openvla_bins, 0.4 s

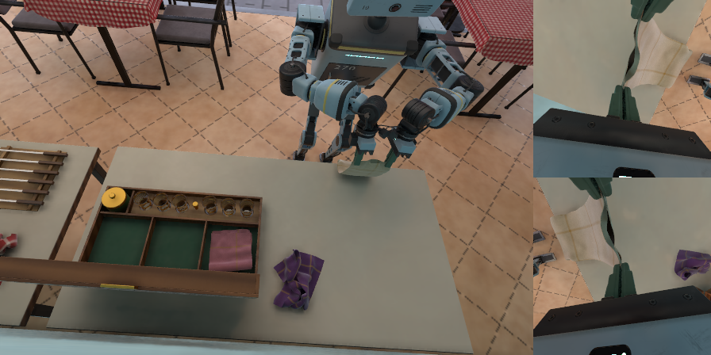R 325 -59 1005, 0 72 69, -3 69 -72, 2. L 437 -52 1007, -14 70 70, 4 -70 71, 2. Base. Camera 1022, 6 -50 -86

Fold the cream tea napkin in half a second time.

125 154 135 130 128 128 0 125 154 135 128 128 128 13 128 128 128
